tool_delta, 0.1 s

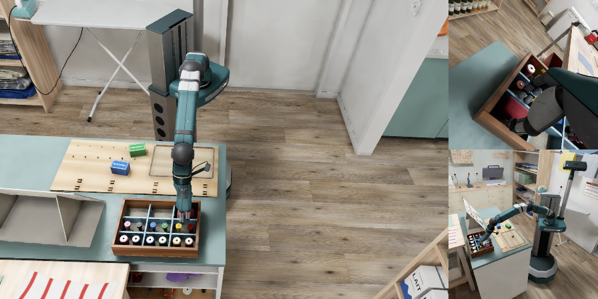R -78 1071 678, 0 99 14, -2 14 -99, 42, tips 14 18 124, 21 75 126, 4 75 125. Base. Camera 1133, 4 73 68, 100 -6 0

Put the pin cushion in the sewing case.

R500499493500500500505t500494500i500498500m500500500 B500500500
